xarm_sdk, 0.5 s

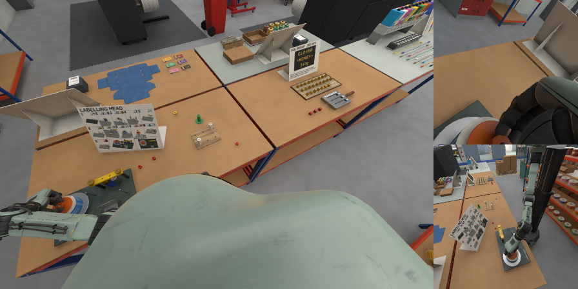R 519 610 107, 0 0 -100, 96 29 0, 25, tips 20 34 149, 31 79 150, 8 78 149, -13 52 68. Base. Head -26 59. Camera 90 -30 859, 45 -23 -86, -45 -89 0
arm.set_servo_cartesian([519.4, 610.2, 107.0, 179.9, 0.0, 107.2])
arm.set_gripper_position(186)
arm.move_thumb(20.2, 34.1, 148.5)
arm.move_index(30.7, 78.8, 149.5)
arm.move_middle(7.6, 78.2, 149.3)
arm.move_ring(-13.5, 51.5, 67.7)
base.move(0.0, 0.0, 0.0)
head.move(-26.5, 59.5)

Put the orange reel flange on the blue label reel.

arm.set_servo_cartesian([519.3, 610.3, 102.1, 179.9, 0.0, 107.1])
arm.set_gripper_position(191)
arm.move_thumb(20.2, 32.9, 148.6)
arm.move_index(30.7, 79.8, 149.6)
arm.move_middle(7.6, 79.3, 149.3)
arm.move_ring(-13.4, 50.7, 68.2)
base.move(-0.1, 0.0, 0.0)
